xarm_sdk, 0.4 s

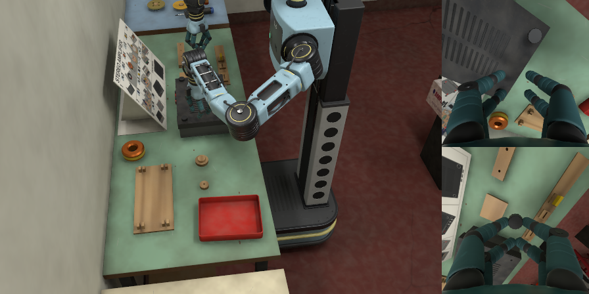R 381 -273 965, -1 1 -100, -89 -46 0, 19, tips 19 -17 131, 19 18 131, -19 7 127, -19 -7 127. L 406 113 953, 0 0 -100, -48 88 0, 31, tips 18 24 131, 19 -23 131, -19 -23 131, -19 24 131. Base. Camera 414 1321 2030, -4 -68 -73, -99 10 -4
right.set_servo_cartesian([381.2, -273.5, 965.4, 180.0, 0.8, -62.9])
right.set_gripper_position(141)
right.move_thumb(19.0, -17.0, 130.6)
right.move_index(18.6, 17.7, 130.8)
right.move_middle(-18.6, 6.8, 127.3)
right.move_ring(-18.6, -6.9, 127.2)
left.set_servo_cartesian([406.4, 113.2, 953.1, 180.0, -0.3, -151.3])
left.set_gripper_position(235)
left.move_thumb(18.2, 23.6, 130.9)
left.move_index(18.6, -23.5, 131.0)
left.move_middle(-18.6, -23.1, 131.1)
left.move_ring(-18.6, 23.6, 130.9)
base.move(0.0, 0.0, 0.0)

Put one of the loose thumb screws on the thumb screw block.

right.set_servo_cartesian([446.4, -411.4, 960.4, 180.2, 0.2, -100.5])
right.set_gripper_position(31)
right.move_thumb(19.0, -8.6, 128.0)
right.move_index(18.6, 5.3, 126.6)
right.move_middle(-18.6, 4.2, 126.7)
right.move_ring(-18.6, -4.4, 126.5)
left.set_servo_cartesian([434.4, 92.8, 953.8, 180.2, 0.1, -214.9])
left.set_gripper_position(233)
left.move_thumb(18.2, 23.4, 130.9)
left.move_index(18.6, -24.2, 131.0)
left.move_middle(-18.6, -23.4, 131.1)
left.move_ring(-18.6, 23.6, 130.8)
base.move(-0.1, 0.0, 0.0)
